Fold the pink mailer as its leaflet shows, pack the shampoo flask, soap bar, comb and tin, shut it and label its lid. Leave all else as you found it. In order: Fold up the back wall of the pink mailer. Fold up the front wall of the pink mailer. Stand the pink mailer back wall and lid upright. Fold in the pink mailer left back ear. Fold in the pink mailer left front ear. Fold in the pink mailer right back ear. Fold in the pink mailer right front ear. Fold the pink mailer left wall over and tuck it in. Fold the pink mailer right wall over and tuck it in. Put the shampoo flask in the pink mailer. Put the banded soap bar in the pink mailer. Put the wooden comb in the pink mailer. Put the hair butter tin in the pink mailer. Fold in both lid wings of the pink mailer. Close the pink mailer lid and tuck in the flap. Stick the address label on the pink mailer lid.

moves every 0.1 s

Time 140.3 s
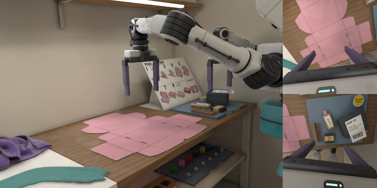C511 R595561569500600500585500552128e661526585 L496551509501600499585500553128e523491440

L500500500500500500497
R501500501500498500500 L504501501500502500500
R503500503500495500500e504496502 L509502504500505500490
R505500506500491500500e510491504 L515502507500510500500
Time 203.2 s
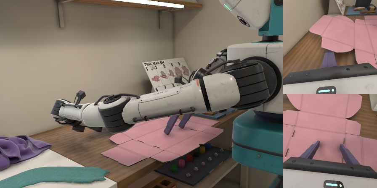C511 R527592506464585537571500571089e593524543 L448591512532556577592500461000e479545409

hold
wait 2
L500499500
L501496500501501500500
L502493499502501499500
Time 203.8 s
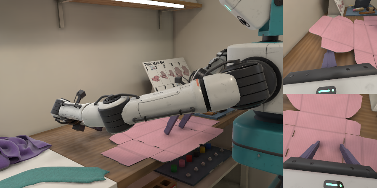C511 R527592506463585537571500571089e593524543 L449589512533555577592500460000e479545408

L503491498502502499500
L503489498503503499500
L504488499504503498500
L503488498504503497500
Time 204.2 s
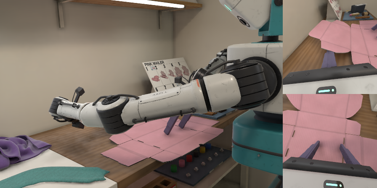C511 R527592506464585537571500571089e593524543 L451584511537550578590500457000e478544406

L505488497504504497500
L506487497505504497500
L506486497506505497500e499498499
L506486496506505497500
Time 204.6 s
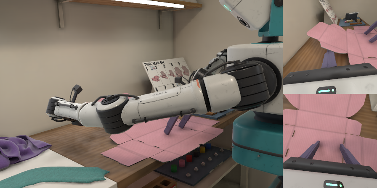C511 R527592506463585537571500571089e593525543 L453578509545542579587500451000e478544406

L506485496506505496500
L508485495506506496500
L509487495506506496500
L510488495505506496500
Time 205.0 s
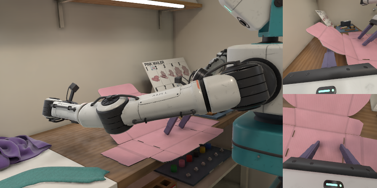C511 R527592506464585537571500571089e593525543 L457572507553532578583500444000e478544406

L511489495505506496500
L510492496504506497500
L508495497503505498500
hold
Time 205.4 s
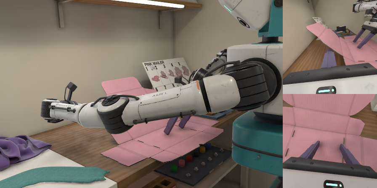C511 R527592506464585537571500571089e593525543 L459568504559526576579500439000e478545408

L503501501500501499500
hold
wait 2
L503501500500502500500
L505498497500503499500
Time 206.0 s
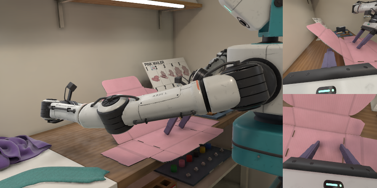C511 R527592506464585537571500571089e593525543 L460567504560525576578500438000e478545408

L507495494500504499500
L508493492500505499500
L508492491500505499500
L508491491501505499500
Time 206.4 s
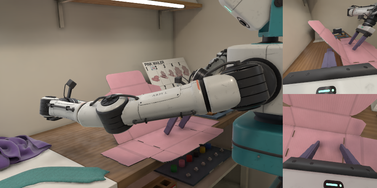C511 R527592506464585537571500571089e593525543 L463564500565524572574500433000e478544406

L509492490501506499500
L510493489500507499500
L511496489499508500500
L512498489499509501500
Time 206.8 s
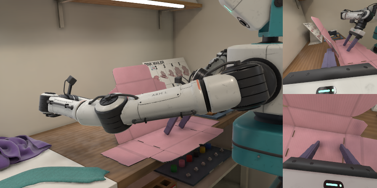C511 R527592506464585537571500571089e593525543 L468560496572523565567500426000e477543405

L514502492499508501500
L515505495499507501500
L515506497498505502500
L516507500498504502500
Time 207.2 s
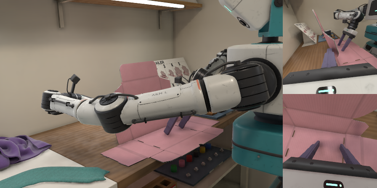C511 R527592506464585537571500571089e593525543 L474561492577526557560500420000e477543404

L516508500498504502500
L516508500498503503500
L514508501497502503500
L513508501497501503500
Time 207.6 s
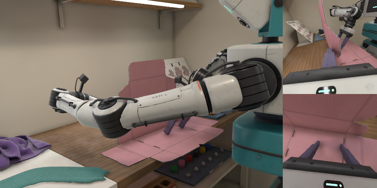C511 R527592506463585537571500571089e593525543 L480563492579531553556500417000e477545400

L512509501498500503500
L511509501498499502500
L512510502498499502500
R501514499 L511509501498500503500
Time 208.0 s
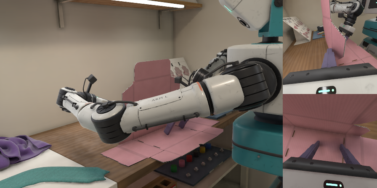C511 R527592506464585537571500571089e593525543 L486566492577536553557500418000e476546395

L510508500498500503500
L509508499498499502500
L507507498498498501500
L505505498499498501500
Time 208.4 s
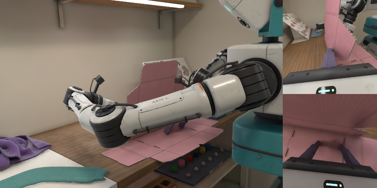C511 R527592506463585537571500571089e593525543 L490569491575540553558500419000e476547391

L504505497499498501500
L504505497499498501500
L504505498499498501500
L502504499
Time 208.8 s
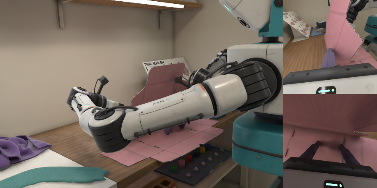C511 R527592506463585537571500571089e593525543 L492570489572542555561500420000e476548386

L501503500
hold
L499502501
hold
hold
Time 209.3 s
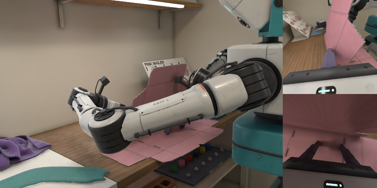C511 R527592506463585537571500571089e593525543 L492571489572542555561500421000e477548385

L497502502
L494502504
L492501505
L491501506
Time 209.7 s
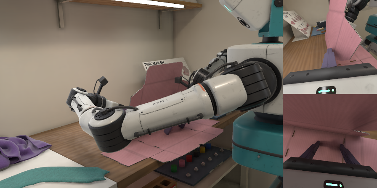C511 R527592506463585537571500571089e593525543 L491571490572542555561500421000e476548387

L489501506
L489501506e499494509
L488501504
L487501501499499500500
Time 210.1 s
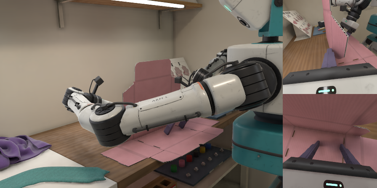C511 R527592506463585537571500571089e593525543 L487571493572542555561500421000e476546392

L484500498499498501500
L482500494499497501500
L480500491499496501500
L480500491499496501500
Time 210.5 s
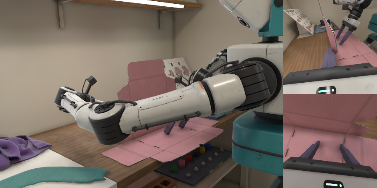C511 R527592506463585537571500571089e593525543 L479570490569544558564500423000e476545391

L484500493499497501500
L488501495
L493501497
L498501500499500500500
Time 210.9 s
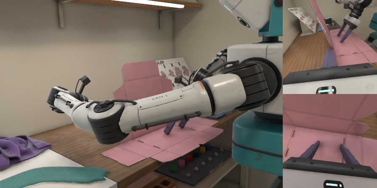C511 R527592506463585537571500571089e593525543 L474570487567545559566500425000e476544390

L499501501
L499501501500500500500
hold
L500504503500503500500
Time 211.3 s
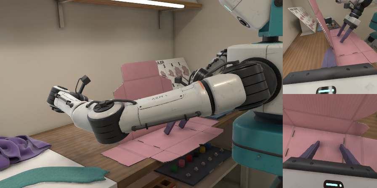C511 R527592506463585537571500571089e593525543 L474570487567545559566500425000e476544390

L501507506500506500500
L505511509500509500500
L508513510499510500500
L511512512499507500500
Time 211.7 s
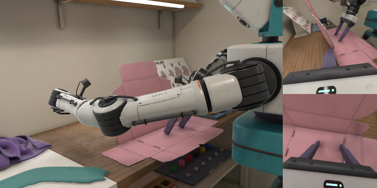C511 R527592506463585537571500571089e593525543 L476574491574546550556500417000e477544401

L514512512499504501500
L515512511499504501500
L514510510
L513508507500502500500
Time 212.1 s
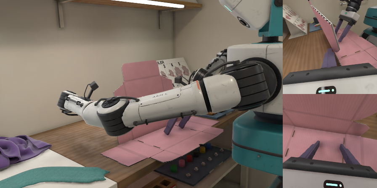C511 R527592506463585537571500571089e593525543 L483578495576547546552500415000e478546406

L510505503500500500500e499501493
L508502499
L507500495500498500500
L507500495500497500500
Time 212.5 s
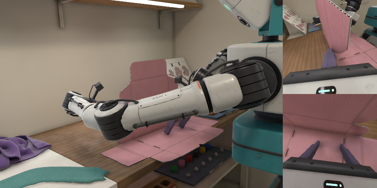C511 R527592506463585537571500571089e593524543 L487579494574547548554500416000e478547401

L506500495499497500500
L506500494499497500500
L506500494499497501500
L505499494500497501500
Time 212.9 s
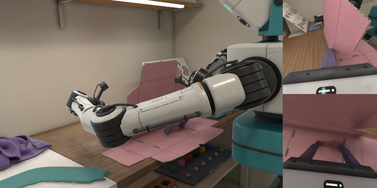C511 R527592506463585537571500571089e593524543 L489579492571549551559500419000e477548392

L505499494500497500500
L505500495499497499500
L505501495499497499500
L505501495499498500500
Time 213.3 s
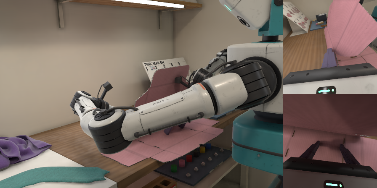C511 R527592506463585537571500571089e593524543 L491579489567549555563500422000e477548385

L505501495499498500500
L503501496499498500500
L502501497
hold
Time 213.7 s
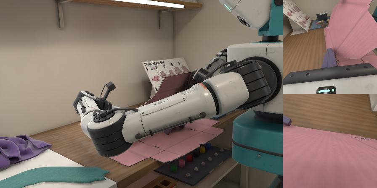C511 R527592506463585537571500571089e593524543 L493579488565550556565500424000e477548381

L500501499500500499500
hold
hold
hold
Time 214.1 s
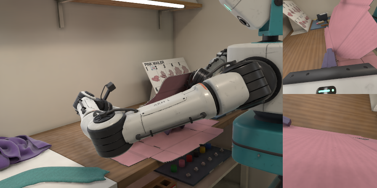C511 R527592506463585537571500571089e593524543 L493579488565550557566500425000e477548380

L498501502499502499500
L496501503
L494501505500503499500
L491501507501504500500
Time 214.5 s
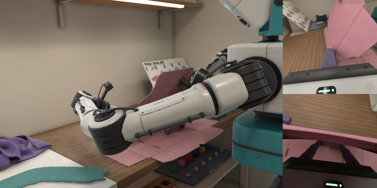C511 R527592506463585537571500571089e593524543 L492578489568549554563500422000e477548384

L490501508500504500500
L490501508500503499500
L490503507500503499500
L490504507500504499500
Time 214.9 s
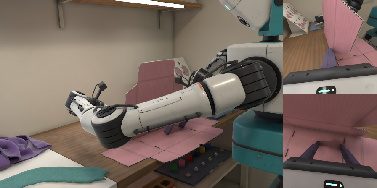C511 R527592506463585537571500571089e593524543 L487578492572548551558500419000e477548392

L490504507500504500500
L490503506500503500500
L489501503
L487500499
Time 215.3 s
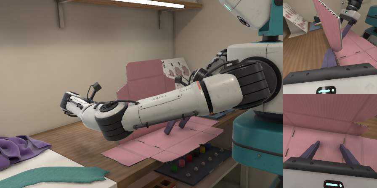C511 R527592506463585537571500571089e593524543 L484579494574547548555499416000e478547401

L485499495501499499500
L485498492
L487498492500498500500e497494495
L490498495
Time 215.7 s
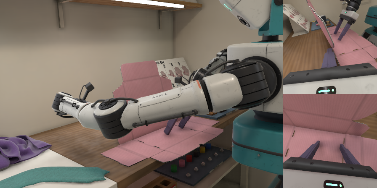C511 R527592506463585537571500571089e593524543 L478578491573547550556500417000e477545401

L494500497
hold
hold
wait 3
L499503501
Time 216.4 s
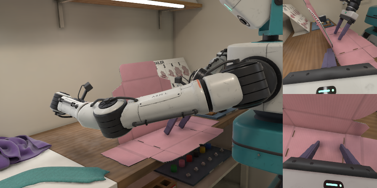C511 R527592506463585537571500571089e593524543 L477577490573547550557500418000e477545400

hold
hold
hold
L493500496499499500500
L487498492499498501500
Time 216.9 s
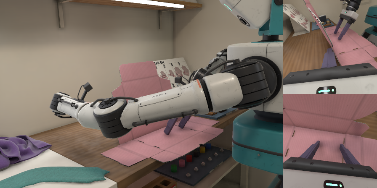C511 R527592506463585537571500571089e593524543 L476578489572547550557500418000e477545400

L481494487498497502500
L477492484498496502500
L475492482498495503500
L477493481498496503500
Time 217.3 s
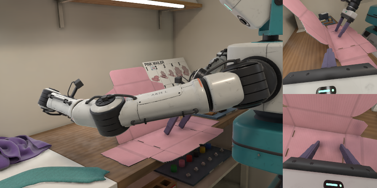C511 R527592506463585537571500571089e593524543 L467574482567551554562500422000e476542395

L483493482498496502500
L489495482497496502514
L496497482494495505509e498491469
L503499482491495508516
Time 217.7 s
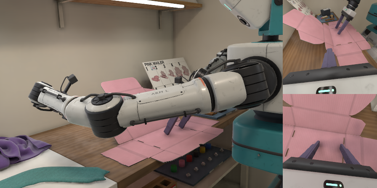C511 R527592506463585537571500571089e593524543 L462572474561558555568499426004e475539385

L510500481490495509500
L515500481490495509511
L519501481490496509500
L522501482489496509508
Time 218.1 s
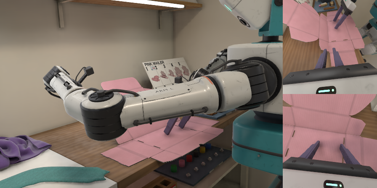C511 R527592506463585537571500571089e593524543 L468571465546574549573499432025e476534369

L523502484489495509500
L523503486490495509510
L524505488490496509500
L526506490490497509519
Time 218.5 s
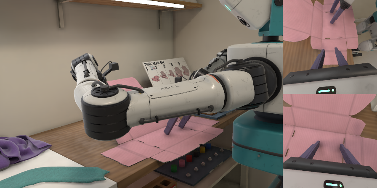C511 R527592506463585537571500571089e593524543 L479572458531586540579501438043e478530361

L529507493491500510500e499491501
L530507496491502511519
L532508499492503511500
L534510501492503511519
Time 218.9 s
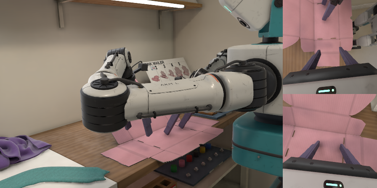C511 R527592506463585537571500571089e593525543 L493575456515595528577507437081e477527363

L536511502492503511500
L536512504492503512520
L533513505492503512500
L530514505493503511509
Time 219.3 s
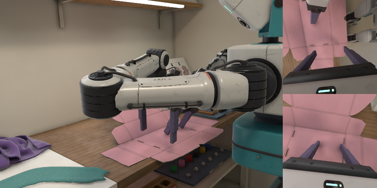C511 R527592506463585537571500571089e593525543 L509580457497599516573513433120e474526381

L525515504495502509500
L520515504497502506500
L515517504498501503500
L510518504500500501500
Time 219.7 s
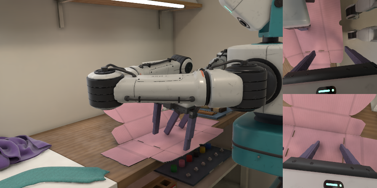C511 R527592506463585537571500571089e593525543 L519586458486598511569518430128e474526397

L505519504502500501500
L502518504
L501515504501501501500
L501511503
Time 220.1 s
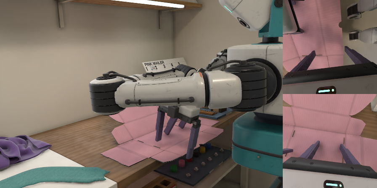C511 R527592506463585537571500571089e593525543 L520593459485598513569520431128e475531400

L500506502
hold
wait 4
L499500501
hold
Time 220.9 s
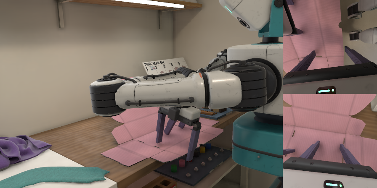C511 R527592506463585537571500571089e593525543 L521595460484598514569521430128e475531400

hold
hold
L497501502
L495501504
L495500505
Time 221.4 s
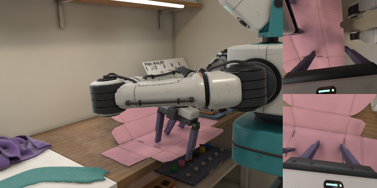C511 R527592506463585537571500571089e593525543 L520595460484598514569521430128e475531400

L496500504
L497499503
L497498502
L497496503
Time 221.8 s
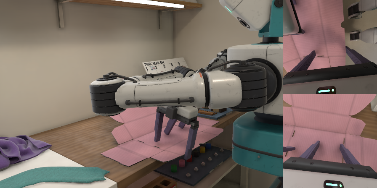C511 R527592506463585537571500571089e593525543 L519594461485598513569520430128e475531400

L496495503
L496494503
L496493503
L497493503
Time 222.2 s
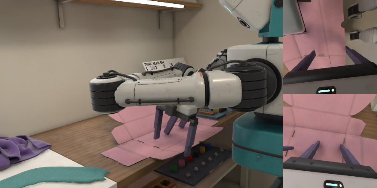C511 R527592506463585537571500571089e593525543 L519592461485598513569520430128e475530400

L497494504
L496493504
L496492504
L495492505
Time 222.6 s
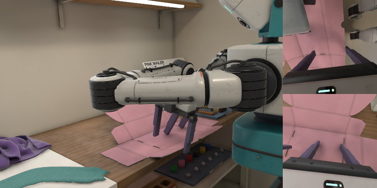C511 R527592506463585537571500570089e593525543 L518589462485598513568520430128e474528400

L495491505
L495491506
L495492506
L495491506
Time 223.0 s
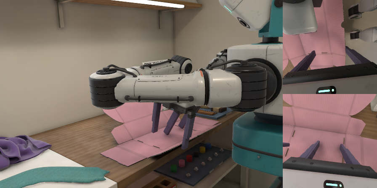C511 R527592506463585537571500570089e593525543 L517586463485598513568520430128e474527400

L495492506
L496495505
hold
hold
